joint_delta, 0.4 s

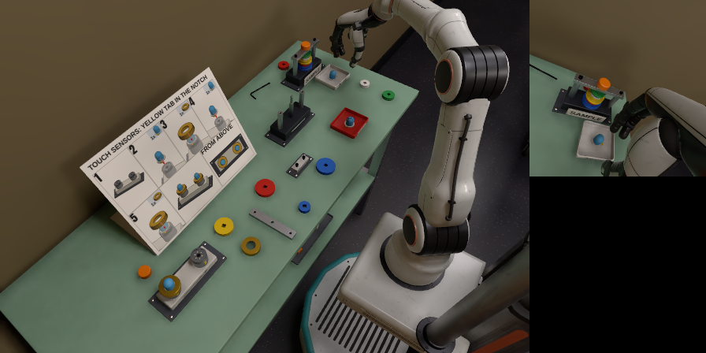R joints 51 17 88 8 51 -50, 532 -464 969, -1 0 -100, 90 -43 -1, 50, tips 21 31 176, 34 102 178, 9 102 178, -14 57 94, -30 56 84. Torso joints 383. Camera 134 556 1749, 35 -47 -81, -82 -57 -2

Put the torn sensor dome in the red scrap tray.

R502509490509498489501t500500500m500500500r500500499l500500500
